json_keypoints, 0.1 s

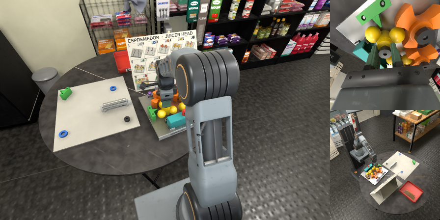R 511 -46 116, 0 0 -100, 97 -22 0, 28. Base. Head -20 49. Camera 13 140 664, 62 -23 -75, -34 -94 0
{"arm": {"points": [511.4, -45.6, 236.2, 487.8, -40.6, 116.2, 534.7, -51.3, 116.2]}, "base": [0.0, 0.0, 0.000], "head": [-0.351, 0.851]}

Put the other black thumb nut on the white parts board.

{"arm": {"points": [512.0, -47.0, 239.6, 502.4, -49.0, 119.6, 521.9, -43.7, 119.6]}, "base": [0.1, 0.0, 0.000], "head": [-0.354, 0.850]}
